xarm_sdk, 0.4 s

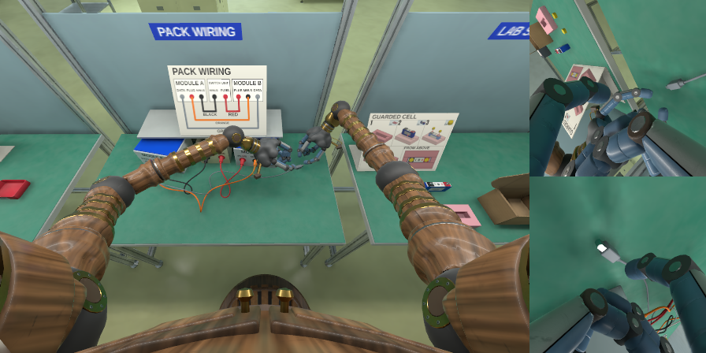R 762 -201 75, -27 47 -84, -42 73 54, 0, tips 0 35 115, 25 0 179, -1 -8 139, -25 0 179. L 646 -111 183, 3 -80 -59, -34 55 -76, 0, tips 0 -35 114, 25 0 179, -1 8 139, -25 0 179. Base. Head 0 56. Camera 110 -1 878, 55 0 -83, 0 -100 0
right.set_servo_cartesian([761.5, -201.4, 75.2, 147.1, 0.1, -149.9])
right.set_gripper_position(0)
right.move_thumb(0.0, 34.7, 114.6)
right.move_index(25.0, -0.2, 179.4)
right.move_middle(-0.6, -8.0, 139.2)
right.move_ring(-24.9, -0.3, 179.0)
left.set_servo_cartesian([646.4, -111.3, 183.3, -127.8, -14.8, -166.6])
left.set_gripper_position(0)
left.move_thumb(0.0, -34.6, 114.5)
left.move_index(24.8, 0.0, 178.8)
left.move_middle(-0.6, 7.9, 139.3)
left.move_ring(-24.9, -0.3, 178.7)
base.move(0.0, 0.0, 0.0)
head.move(0.1, 56.1)

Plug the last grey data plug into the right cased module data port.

right.set_servo_cartesian([755.5, -196.1, 43.2, 147.2, 0.0, -157.8])
right.move_thumb(0.0, 34.4, 120.9)
right.move_index(25.5, -0.2, 179.6)
right.move_middle(0.0, -15.6, 127.2)
right.move_ring(-25.4, -0.3, 179.5)
left.set_servo_cartesian([646.5, -111.1, 183.2, -127.8, -14.8, -166.6])
left.move_thumb(0.0, -34.5, 121.4)
left.move_index(24.9, -0.5, 178.9)
left.move_middle(-0.3, 16.4, 126.8)
left.move_ring(-24.8, -0.4, 178.7)
